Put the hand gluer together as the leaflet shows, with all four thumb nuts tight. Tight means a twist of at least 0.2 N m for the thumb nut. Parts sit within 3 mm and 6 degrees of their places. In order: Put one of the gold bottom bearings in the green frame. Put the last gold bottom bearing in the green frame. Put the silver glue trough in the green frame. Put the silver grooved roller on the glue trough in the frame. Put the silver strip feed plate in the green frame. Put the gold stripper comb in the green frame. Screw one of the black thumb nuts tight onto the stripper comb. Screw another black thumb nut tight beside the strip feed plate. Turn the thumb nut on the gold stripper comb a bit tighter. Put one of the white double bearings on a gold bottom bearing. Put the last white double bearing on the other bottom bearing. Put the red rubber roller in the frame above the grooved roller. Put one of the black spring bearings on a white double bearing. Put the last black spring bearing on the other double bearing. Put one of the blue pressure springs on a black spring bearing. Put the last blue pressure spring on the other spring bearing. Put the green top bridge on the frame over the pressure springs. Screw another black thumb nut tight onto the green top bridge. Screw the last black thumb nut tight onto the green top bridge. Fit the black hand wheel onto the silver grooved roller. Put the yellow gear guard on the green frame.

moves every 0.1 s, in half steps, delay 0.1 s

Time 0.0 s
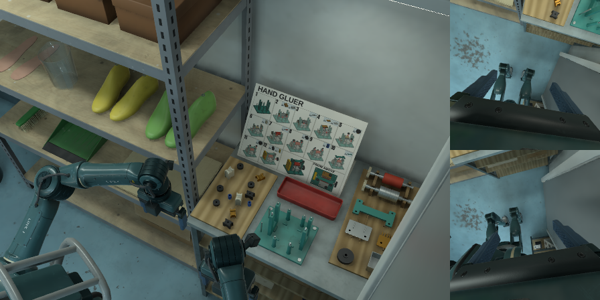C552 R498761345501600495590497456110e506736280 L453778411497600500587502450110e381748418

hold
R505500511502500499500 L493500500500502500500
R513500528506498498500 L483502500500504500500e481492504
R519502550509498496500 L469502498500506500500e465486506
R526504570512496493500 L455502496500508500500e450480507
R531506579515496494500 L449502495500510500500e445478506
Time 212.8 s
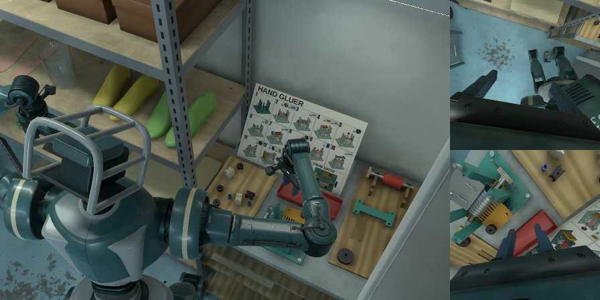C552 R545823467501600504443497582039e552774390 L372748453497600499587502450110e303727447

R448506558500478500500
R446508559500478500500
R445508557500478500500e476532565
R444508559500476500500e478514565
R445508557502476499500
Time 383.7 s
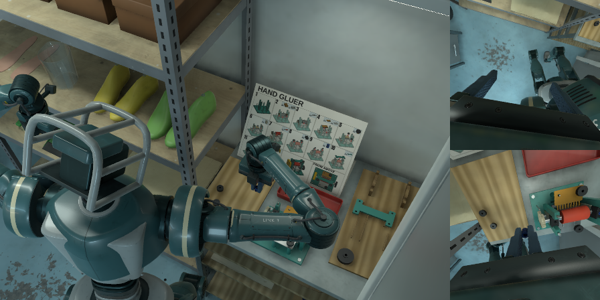C552 R524810447501600495589497455013e553750380 L372748454497600499587502450110e303726448

R553514447
R551526455
R533536474
R511538492
R502526499
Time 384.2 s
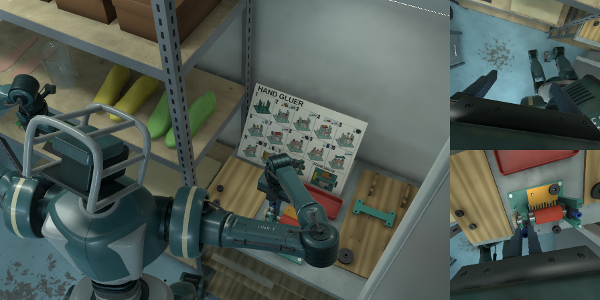C552 R535817436501600495589497455013e550742369 L372748454497600499587502450110e303726448

hold
hold
hold
hold
R501504502
R501506502
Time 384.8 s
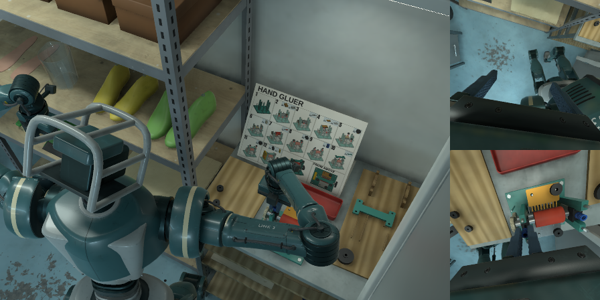C552 R535819436501600495589497455013e550742370 L372748454497600499587502450110e303726448

hold
R500502500
R500504500
R500504500
R500504500
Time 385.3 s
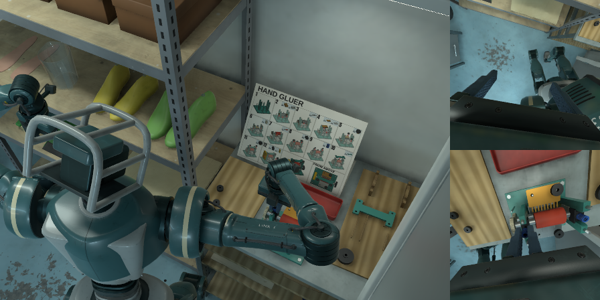C552 R535820437501600495589497455013e550742370 L372748454497600499587502450110e303726448

R500506500
R500506500
R500506500
R500506500
R500506500
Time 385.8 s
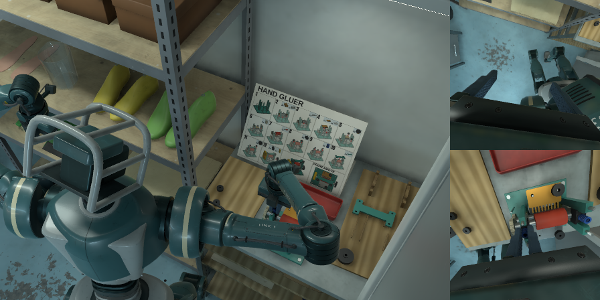C552 R535822437501600495589497455013e550743371 L372748454497600499587502450110e303726448

R500506500
R499506498
hold
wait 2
R503502500
R503502500500500500510
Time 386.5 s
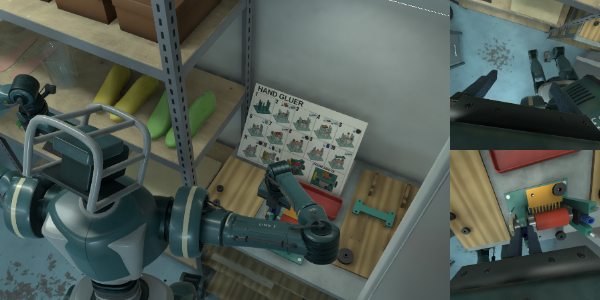C552 R535823436501600495589497455013e550743371 L372748454497600499587502450110e303726448

R500502500
hold
hold
hold
hold
R500482500
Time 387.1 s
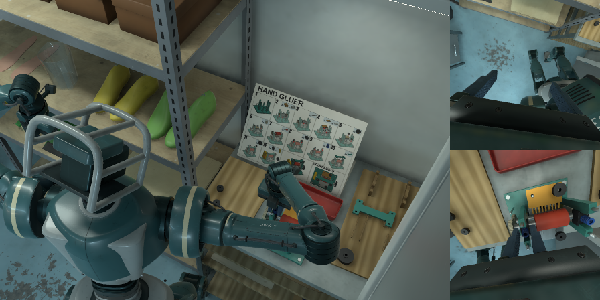C552 R535823436501600495589497455023e550743371 L372748454497600499587502450110e303726448

R500464500500500500505
R506450505500506500500e497500485
R517448513500516500500
R529460516500526500500
R539478516500532500503
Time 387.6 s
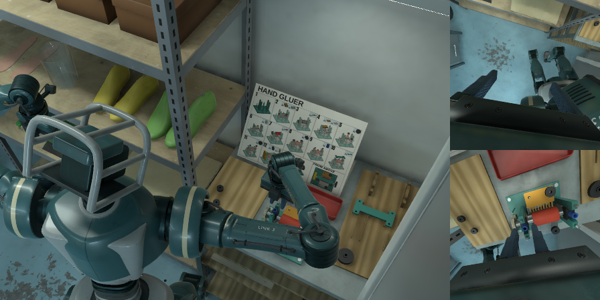C552 R538812438501600495584497445028e550742369 L372748454497600499587502450110e303726448

R542494514500534500500
R543502511500536500500
R544504510500536500500
R544502510500534500505
R545502511500536500500
